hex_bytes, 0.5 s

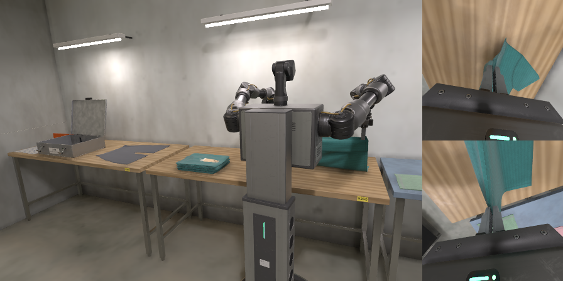R 905 405 1600, 0 100 0, 56 -1 83, 4. L 397 407 1940, 0 100 0, 55 0 83, 4. Base. Camera 646, -1 23 97, 100 6 0

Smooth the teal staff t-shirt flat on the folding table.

7FB9436D2800800800FFF7FD9426D6800800800FBA800800800
